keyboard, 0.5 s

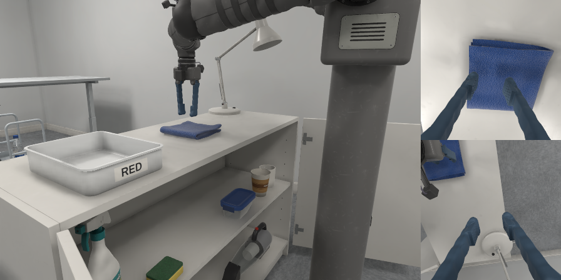R -107 -62 1276, 0 100 0, -81 0 58, 40. L -85 178 1071, 0 100 0, 77 0 -64, 44. Camera 1035, 0 26 97, 100 0 0

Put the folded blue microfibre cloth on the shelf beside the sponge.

-
